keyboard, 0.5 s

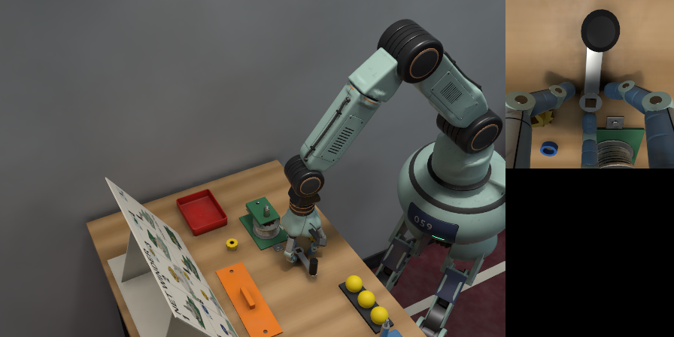R 114 1100 967, 1 100 0, -100 1 5, 39, tips 0 -28 147, 24 14 146, -24 14 147. Base. Camera 1118, 0 65 76, 100 0 0

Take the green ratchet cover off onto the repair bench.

> a12 r77 w12 z40 thumb 0 -20 0 index 18 10 0 middle -16 10 0
